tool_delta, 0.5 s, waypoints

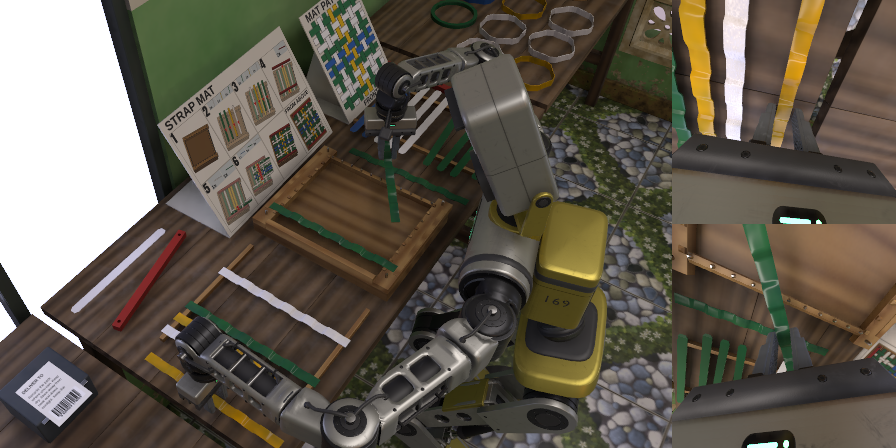R 122 1112 1177, 0 100 0, -100 0 -4, 19. L -221 1192 598, 0 100 0, -56 0 -83, 24. Base. Camera 1206, 0 76 65, 100 0 0

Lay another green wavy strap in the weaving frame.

R585589501500500433495 L500500500 B500500500
